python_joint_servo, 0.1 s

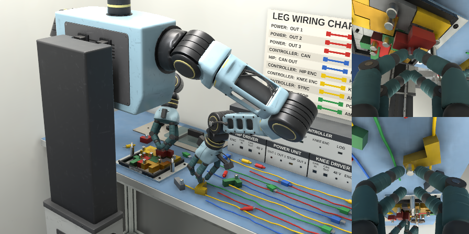R joints 34 61 -85 126 -135 50 77, 275 -115 43, 5 38 -93, -99 12 0, 14, tips 19 -15 131, 19 14 130, -19 13 130, -19 -14 130. L joints 65 34 -101 100 -86 72 -6, 300 69 77, -45 -16 -88, 36 -93 -2, 5, tips 19 11 130, 19 -10 130, -19 -5 130, -19 5 130. Torso joints 852. Base. Camera -854 -944 787, 72 59 -37, 64 -77 1
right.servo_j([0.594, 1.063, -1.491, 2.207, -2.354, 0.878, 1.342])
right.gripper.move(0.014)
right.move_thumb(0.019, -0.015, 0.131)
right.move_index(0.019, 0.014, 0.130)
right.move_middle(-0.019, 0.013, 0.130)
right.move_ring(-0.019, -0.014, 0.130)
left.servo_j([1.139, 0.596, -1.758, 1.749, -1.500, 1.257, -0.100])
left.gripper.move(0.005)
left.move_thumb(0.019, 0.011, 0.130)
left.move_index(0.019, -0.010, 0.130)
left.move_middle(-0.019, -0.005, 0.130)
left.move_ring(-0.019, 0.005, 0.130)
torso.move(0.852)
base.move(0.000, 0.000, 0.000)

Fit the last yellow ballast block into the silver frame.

right.servo_j([0.594, 1.062, -1.491, 2.207, -2.353, 0.880, 1.341])
right.gripper.move(0.015)
right.move_thumb(0.019, -0.016, 0.131)
right.move_index(0.019, 0.016, 0.131)
right.move_middle(-0.019, 0.016, 0.131)
right.move_ring(-0.019, -0.016, 0.131)
left.servo_j([1.136, 0.595, -1.760, 1.746, -1.505, 1.253, -0.100])
left.gripper.move(0.000)
left.move_thumb(0.019, -0.010, 0.119)
left.move_index(0.020, 0.022, 0.109)
left.move_middle(-0.019, 0.024, 0.109)
left.move_ring(-0.019, -0.024, 0.110)
